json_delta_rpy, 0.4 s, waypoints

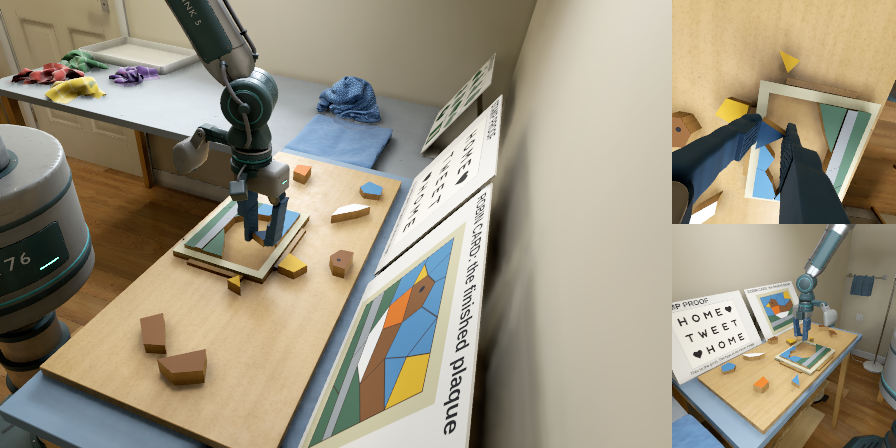R 454 264 79, 0 0 -100, -99 -15 0, 29. Camera 887 -199 554, -41 71 -58, 83 55 9

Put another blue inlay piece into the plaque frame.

{"arm": {"position": {"x": -2.6, "y": 2.8, "z": -19.0}, "rotation": {"roll": -0.1, "pitch": 0.1, "yaw": 4.0}, "grip": 0.29}}
